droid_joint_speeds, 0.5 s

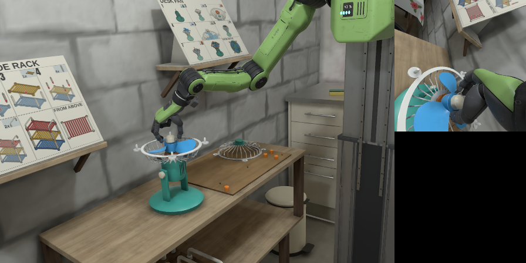R joints 11 33 87 -82 31, 479 -474 256, -25 -20 -95, 77 -64 -7, 48, tips 15 15 124, 24 78 125, 6 78 125, -10 40 66. Torso joints 942. Base. Camera 1194 503 613, -63 -73 -27, -74 67 -7

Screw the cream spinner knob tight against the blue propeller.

[0.07, -0.01, -0.08, -0.14, 0.49, 0.87, 0.000, 0.025, -0.001, -0.001, -0.027, -0.001, 0.001, -0.024, 0.000, 0.000, 0.000, 0.000, 0.000, 0.000, 0.000, 0.000]
